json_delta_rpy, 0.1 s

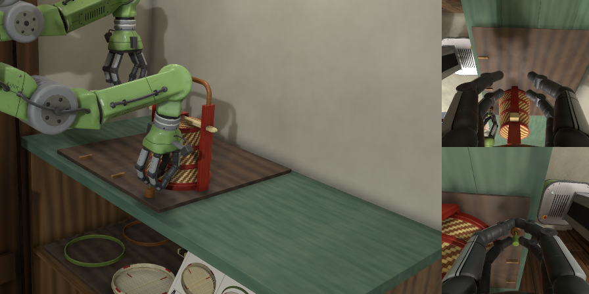R 485 -158 858, -1 17 -99, -100 -8 0, 0, tips 18 -6 146, 18 5 146, -18 12 146, -18 -12 146. L 617 163 1014, 0 -7 -100, 100 0 0, 40, tips 19 28 147, 18 -28 147, -18 -28 147, -18 28 147. Base. Camera -326 -1183 1405, 67 67 -33, 72 -68 8

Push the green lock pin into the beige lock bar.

{"right": {"position": {"x": -0.3, "y": 0.2, "z": 5.4}, "index": {"index_x": 0.0, "index_y": 0.9, "index_z": 1.1}}}
